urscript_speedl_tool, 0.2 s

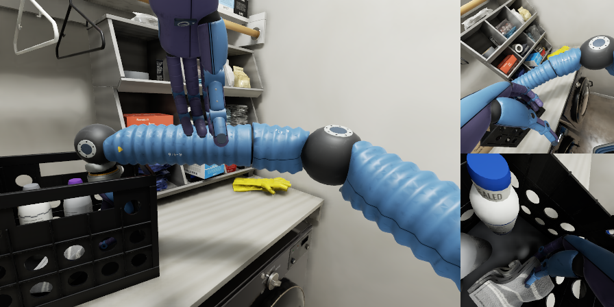R -307 347 488, -48 85 -21, 78 53 33, 6, tips 10 25 144, 25 45 144, 0 48 146, -11 43 138. L -19 39 272, 16 99 -1, 26 -5 -96, 58, tips 15 -5 144, 23 -77 142, 6 -78 142, -11 -78 137. Camera 432, 1 24 97, 100 -5 0

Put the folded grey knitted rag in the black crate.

speedl(in_tool([0.000, 0.000, 0.000, 0.00, 0.00, 0.00]), a=5) # right
rq_move(255) # right
set_thumb([-0.004, -0.014, 0.006]) # right
set_index([0.004, 0.014, 0.007]) # right
set_middle([0.000, 0.006, 0.006]) # right
set_ring([-0.001, 0.009, 0.004]) # right
speedl(in_tool([0.000, 0.000, 0.000, 0.00, 0.00, 0.00]), a=5) # left
rq_move(128) # left
set_thumb([0.000, 0.000, 0.000]) # left
set_index([0.000, 0.000, 0.000]) # left
set_middle([0.000, 0.000, 0.000]) # left
set_ring([0.000, 0.000, 0.000]) # left
